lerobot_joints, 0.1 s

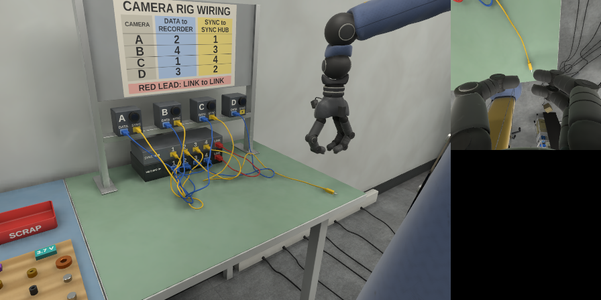R joints 120 57 -132 119 -70 9 -114, 621 -402 941, -6 0 -100, -17 -99 1, 22, tips 0 -23 159, 15 22 160, -15 22 160. Torso joints 713. Base. Camera 63 336 1296, 78 -50 -38, -53 -85 2
{"j1.pos": 119.6, "j2.pos": 57.1, "j3.pos": -132.4, "j4.pos": 118.8, "j5.pos": -69.7, "j6.pos": 8.5, "j7.pos": -113.7, "grip.pos": 14, "thumb_x.pos": 0.0, "thumb_y.pos": -22.8, "thumb_z.pos": 158.9, "index_x.pos": 15.2, "index_y.pos": 22.0, "index_z.pos": 160.2, "middle_x.pos": -15.2, "middle_y.pos": 21.5, "middle_z.pos": 159.8, "t1.pos": 712.5, "forward.pos": 0.0, "left.pos": 0.0, "turn_left.pos": 0.0}

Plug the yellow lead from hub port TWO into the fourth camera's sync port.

{"j1.pos": 115.0, "j2.pos": 58.8, "j3.pos": -131.0, "j4.pos": 119.5, "j5.pos": -69.9, "j6.pos": 4.1, "j7.pos": -129.7, "grip.pos": 14, "thumb_x.pos": 0.0, "thumb_y.pos": -22.9, "thumb_z.pos": 159.0, "index_x.pos": 15.2, "index_y.pos": 21.7, "index_z.pos": 159.7, "middle_x.pos": -15.2, "middle_y.pos": 21.0, "middle_z.pos": 159.7, "t1.pos": 712.3, "forward.pos": 0.1, "left.pos": 0.0, "turn_left.pos": 0.0}
